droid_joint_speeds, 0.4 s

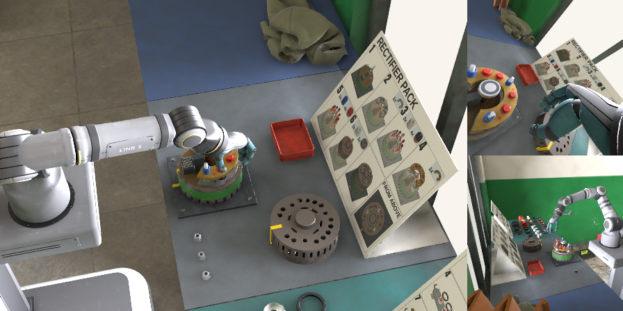R joints 94 43 93 108 -36 42 -13, 485 -94 165, 0 0 -100, 94 34 0, 35, tips 13 15 104, 20 63 106, 5 63 105. Torso joints 495. Base. Camera 315 -1001 1279, 12 64 -76, 98 -21 -2

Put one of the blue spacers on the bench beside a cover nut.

[0.02, 0.10, 0.05, 0.02, 0.00, 0.07, -0.16, 0.58, 0.000, 0.000, 0.000, 0.000, -0.005, 0.001, 0.000, 0.000, 0.000, 0.000, 0.000, 0.000, 0.000]
